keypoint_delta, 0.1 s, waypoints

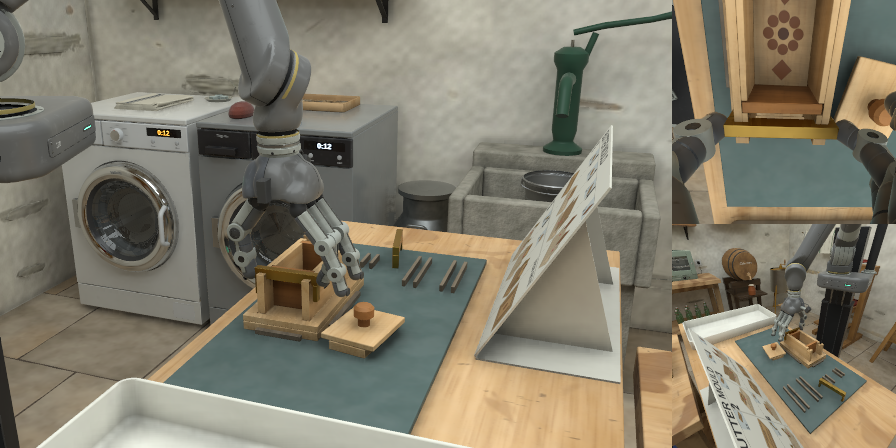R -74 398 967, 4 100 0, 94 -3 -34, 94, tips 0 -62 176, 30 95 176, 0 56 178, -30 95 176. Base. Camera 502, 0 32 95, 100 1 0

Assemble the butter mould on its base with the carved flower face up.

R500499500494501502505501498t500496501i500500500m500504500r500500500 B501500500
